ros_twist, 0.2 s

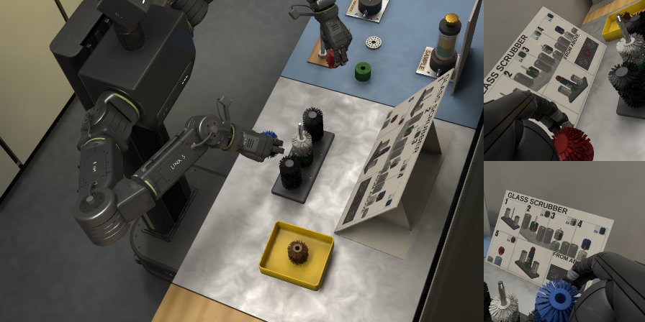R 433 -74 264, -1 50 -87, 100 1 0, 43, tips 13 10 105, 20 65 105, 5 65 105, -9 36 47, -18 35 42. L 468 277 202, 0 0 -100, -80 60 0, 34, tips 12 -14 104, 20 -61 105, 5 -61 105, -9 -36 47, -18 -35 42. Base. Camera 889 -799 1555, -32 43 -84, 90 42 -13

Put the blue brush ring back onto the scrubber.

right_twist: {linear: {x: 0.043, y: 0.158, z: 0.016}, angular: {x: 0.00, y: 0.00, z: 0.00}}
right_gripper: {position: 0.028}
right_thumb: {thumb_x: 0.000, thumb_y: 0.000, thumb_z: 0.000}
right_index: {index_x: 0.000, index_y: 0.000, index_z: 0.000}
right_middle: {middle_x: 0.000, middle_y: 0.000, middle_z: 0.000}
right_ring: {ring_x: 0.000, ring_y: 0.000, ring_z: 0.000}
right_little: {little_x: 0.000, little_y: 0.000, little_z: 0.000}
left_twist: {linear: {x: 0.001, y: 0.002, z: -0.001}, angular: {x: 0.00, y: 0.00, z: 0.00}}
left_gripper: {position: 0.019}
left_thumb: {thumb_x: 0.000, thumb_y: 0.000, thumb_z: 0.000}
left_index: {index_x: 0.000, index_y: 0.000, index_z: 0.000}
left_middle: {middle_x: 0.000, middle_y: 0.000, middle_z: 0.000}
left_ring: {ring_x: 0.000, ring_y: 0.000, ring_z: 0.000}
left_little: {little_x: 0.000, little_y: 0.000, little_z: 0.000}
cmd_vel: {linear: {x: 0.000, y: 0.000}, angular: {z: 0.00}}
